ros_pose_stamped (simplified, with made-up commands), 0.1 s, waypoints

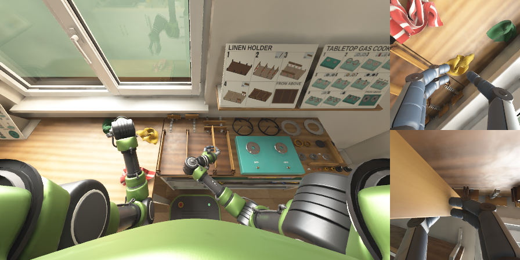R 448 -116 896, 74 -32 -59, 24 95 -21, 0, tips 0 -18 147, 12 -2 137, -12 -2 137. L 475 363 1042, 20 16 -97, 75 61 26, 32, tips 0 31 146, 12 -18 147, -12 -18 146. Base. Head 0 58. Camera 101 1 1678, 53 0 -85, 0 -100 0
right_pose: {position: {x: 0.4480, y: -0.1165, z: 0.8955}, orientation: {x: 0.064, y: 0.889, z: -0.148, w: 0.430}}
right_gripper: {position: 0.0000}
right_thumb: {thumb_x: 0.0000, thumb_y: -0.0180, thumb_z: 0.1472}
right_index: {index_x: 0.0115, index_y: -0.0022, index_z: 0.1367}
right_middle: {middle_x: -0.0115, middle_y: -0.0022, middle_z: 0.1366}
left_pose: {position: {x: 0.4751, y: 0.3630, z: 1.0421}, orientation: {x: 0.426, y: 0.895, z: 0.119, w: 0.056}}
left_gripper: {position: 0.0319}
left_thumb: {thumb_x: 0.0000, thumb_y: 0.0309, thumb_z: 0.1455}
left_index: {index_x: 0.0115, index_y: -0.0183, index_z: 0.1467}
left_middle: {middle_x: -0.0115, middle_y: -0.0179, middle_z: 0.1465}
base: {forward: 0.0000, left: 0.0000, turn_left: 0.000}
head: {pan: -0.001, tilt: 1.013}

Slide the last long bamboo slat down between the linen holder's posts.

right_pose: {position: {x: 0.4465, y: -0.1174, z: 0.8844}, orientation: {x: 0.068, y: 0.890, z: -0.149, w: 0.426}}
right_thumb: {thumb_x: 0.0000, thumb_y: 0.0074, thumb_z: 0.1359}
right_index: {index_x: 0.0115, index_y: -0.0181, index_z: 0.1254}
right_middle: {middle_x: -0.0115, middle_y: -0.0175, middle_z: 0.1257}
left_pose: {position: {x: 0.4755, y: 0.3638, z: 1.0416}, orientation: {x: 0.425, y: 0.896, z: 0.118, w: 0.056}}
left_gripper: {position: 0.0315}
left_thumb: {thumb_x: 0.0000, thumb_y: 0.0315, thumb_z: 0.1457}
left_index: {index_x: 0.0115, index_y: -0.0190, index_z: 0.1468}
left_middle: {middle_x: -0.0115, middle_y: -0.0178, middle_z: 0.1465}
base: {forward: 0.0003, left: -0.0001, turn_left: 0.000}
head: {pan: 0.002, tilt: 1.013}
